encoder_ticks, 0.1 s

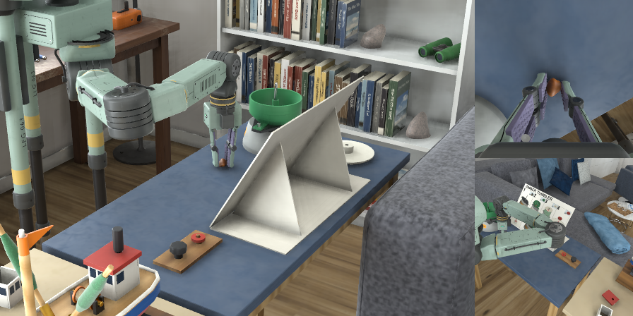R joints 41 95 -84 137 -82 90 -44, 517 155 22, 0 0 -100, -65 -76 0, 21. Torso joints 569. Base. Camera 1509 -1378 862, -48 77 -42, 85 53 1
2511,3134,1087,3603,1111,3071,1553,21,569,0,0,2048

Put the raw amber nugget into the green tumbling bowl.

2513,3150,1125,3596,1149,3086,1549,0,569,0,0,2048
